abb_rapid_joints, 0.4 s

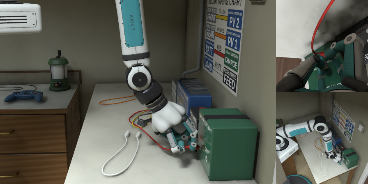R joints 45 67 106 -22 -28 5, 495 -368 48, 51 -26 -82, 73 -36 57, 22, tips 0 28 100, 26 -8 108, 11 8 144, -12 9 144, -25 -8 109. Torso joints 880. Base. Camera -28 -1052 456, 45 85 -28, 89 -46 0
MoveAbsJ [44.7,66.9,105.7,-22.4,-28.0,4.8], vmax, fine, tool0;
g_MoveTo 21.9;
Set_thumb [0.0,28.1,100.2];
Set_index [25.6,-8.1,108.0];
Set_middle [11.3,7.9,143.5];
Set_ring [-11.6,9.4,144.5];
Set_little [-25.4,-8.5,108.7];
Set_torso [880.0];
Set_base [0.0,0.0,0.0];

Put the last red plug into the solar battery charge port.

MoveAbsJ [45.0,66.9,106.2,-22.2,-28.8,4.3], vmax, fine, tool0;
g_MoveTo 7.7;
Set_thumb [0.0,28.0,100.3];
Set_index [25.7,-8.1,107.9];
Set_middle [0.2,9.4,140.8];
Set_ring [-0.3,11.8,142.2];
Set_little [-24.7,-8.2,108.7];
